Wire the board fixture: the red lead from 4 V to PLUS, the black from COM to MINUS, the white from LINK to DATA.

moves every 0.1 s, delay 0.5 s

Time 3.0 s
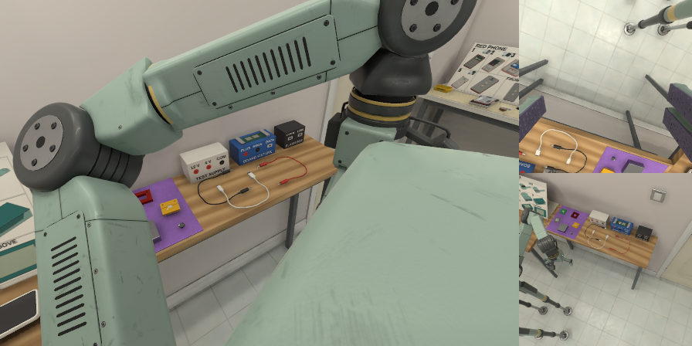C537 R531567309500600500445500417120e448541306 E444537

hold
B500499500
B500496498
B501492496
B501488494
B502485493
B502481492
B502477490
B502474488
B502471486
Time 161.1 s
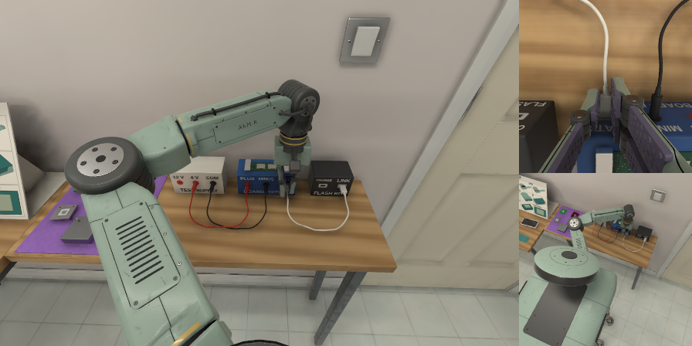C541 R518617362499600496400499502011e445564313 E500541

R499501505500500500500
R499501506500500500500
hold
R500501505500499500500
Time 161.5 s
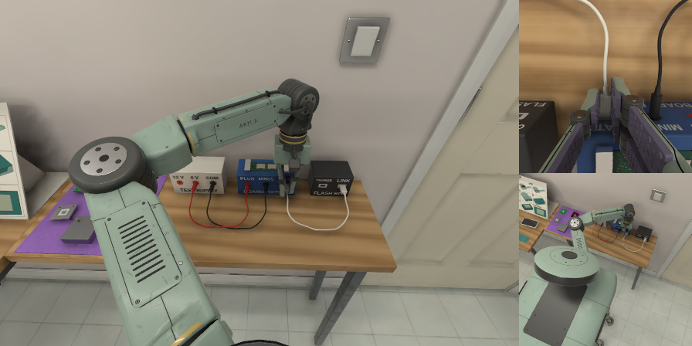C541 R518617363499600494400499502011e446564314 E500541

R500501501500500500500
hold
hold
hold
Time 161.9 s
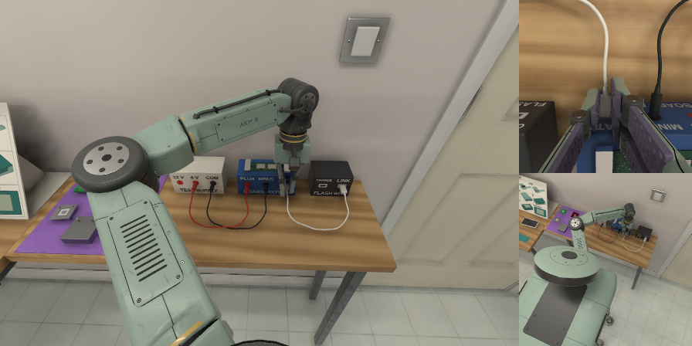C541 R518617363499600492400499502011e446564315 E500541

hold
R500501501
hold
R500501500
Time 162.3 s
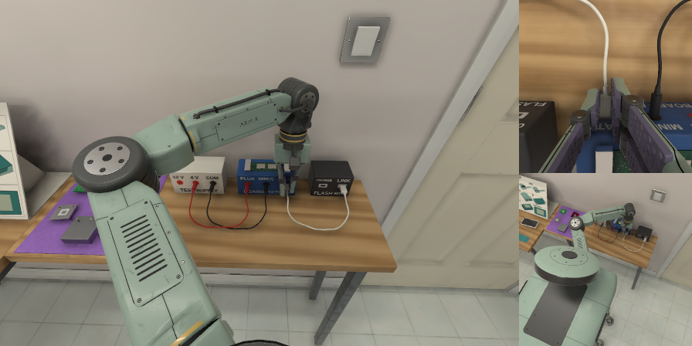C541 R518617363499600492400499502011e446564314 E500541

hold
R500501499
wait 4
R500500499
hold
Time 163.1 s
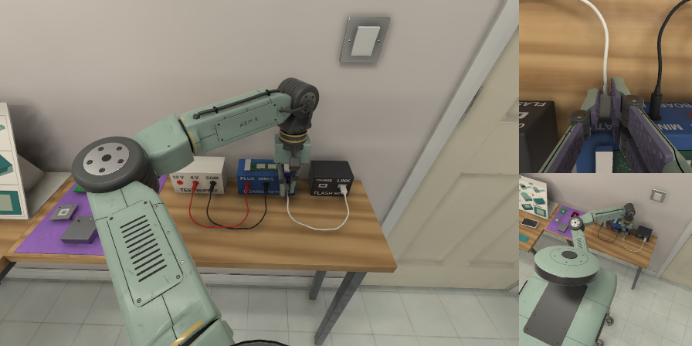C541 R518617363499600493400499502011e446564314 E500541

R500500498
hold
hold
hold
hold
R500500500500500500500
hold
hold
hold
R500500500500500500514
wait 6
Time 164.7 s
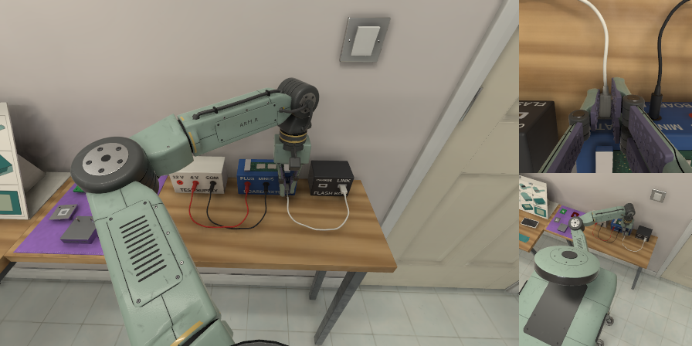C541 R518617363499600493400499502014e446564314 E500541

hold
R500496497
R500492495501501500500
R499487494504501499500
R498483493505501499500
R498480490504501499500
R497479487502500499540
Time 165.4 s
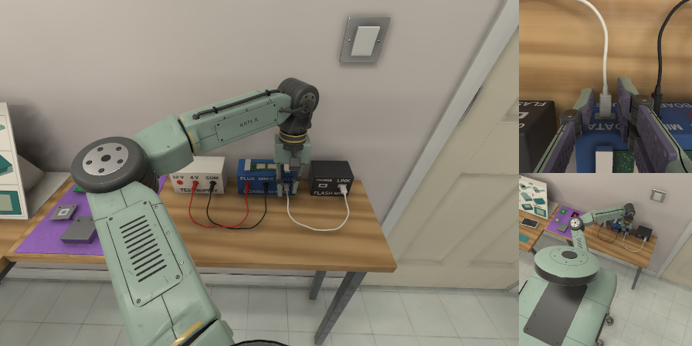C541 R518617363499600493400499502026e446564314 E500541

R496481486501500500540e493488490
R495482484500500500540
R493483482500500500540
R490484479499500500540
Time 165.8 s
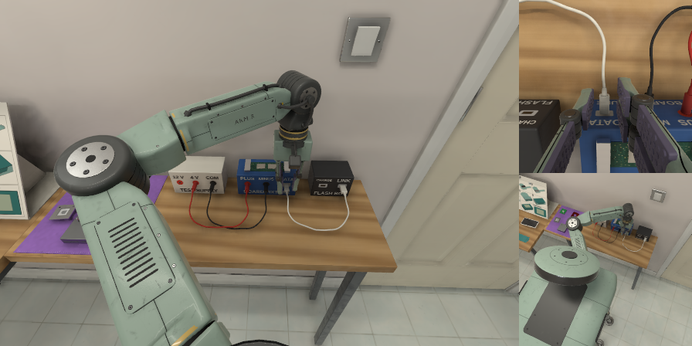C541 R517611359500600499400500503026e443562311 E500541

R490485478499500500540
R491485479499500500540
R491486479500500500540e490492484
R490487478500500500540
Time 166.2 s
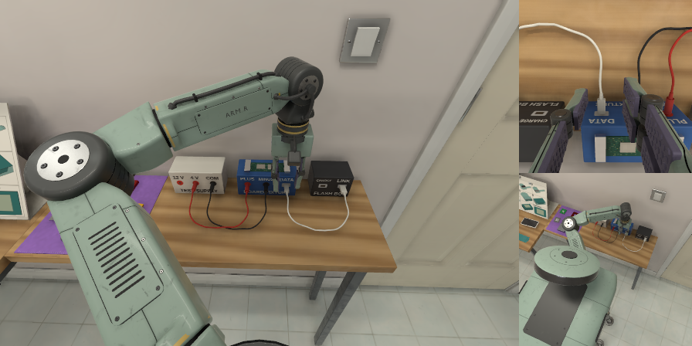C541 R516603353500600500400500503043e440558307 E500541

R490488477499500500537
R491489478
R491490477
R490490476
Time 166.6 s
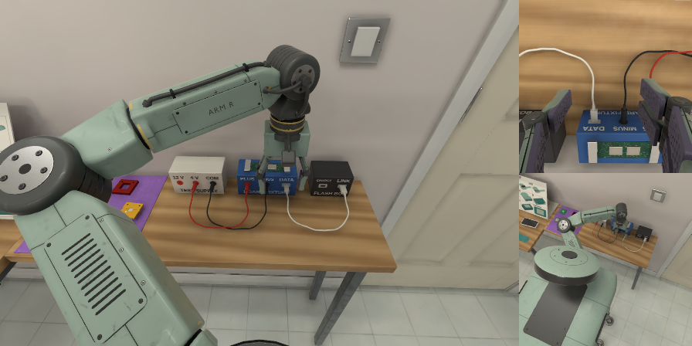C541 R511596344500600500400500503079e435555301 E500541

R490491476e490496482
R490492476
R492493478
R493493481
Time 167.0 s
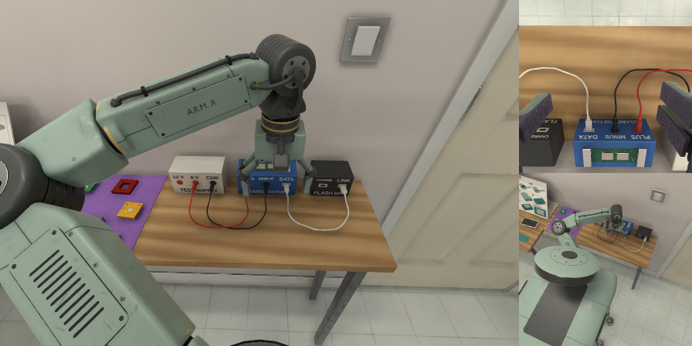C541 R507591334500600500400500503114e430553294 E500541

R495495486
R496497489
R498499494
hold
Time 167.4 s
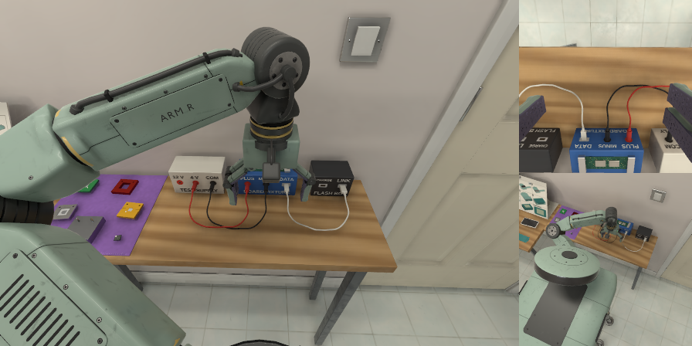C541 R503587324500600500400500503120e426552286 E500541

hold
hold
hold
hold
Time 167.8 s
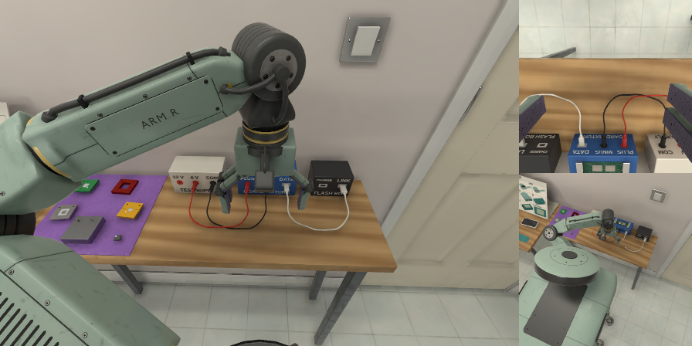C541 R501585318500600500400500503120e423552282 E500541

hold
hold
hold
hold
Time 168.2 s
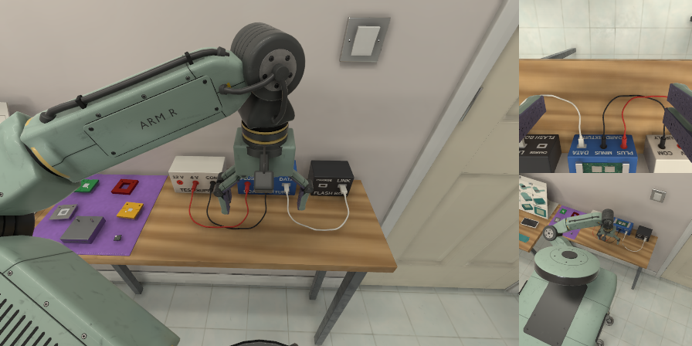C541 R501585318500600500400500503120e423552281 E500541

hold
hold
hold
hold
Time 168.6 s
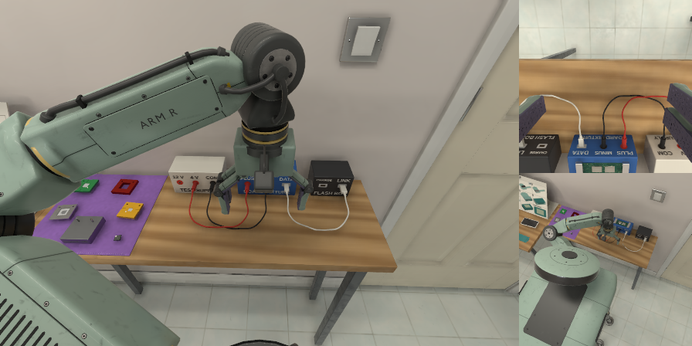C541 R501585318500600500400500503120e423552281 E500541

hold
hold
hold
hold
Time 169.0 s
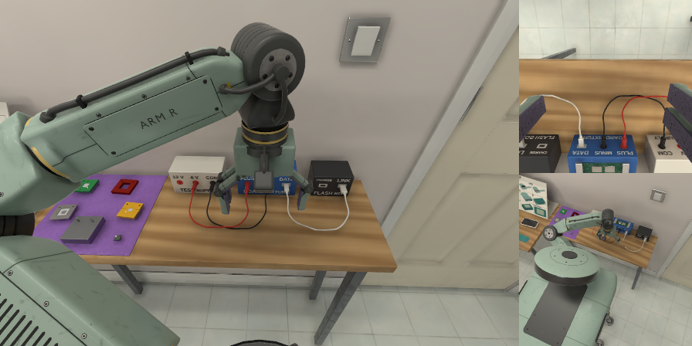C541 R501585318500600500400500503120e423552281 E500541

done
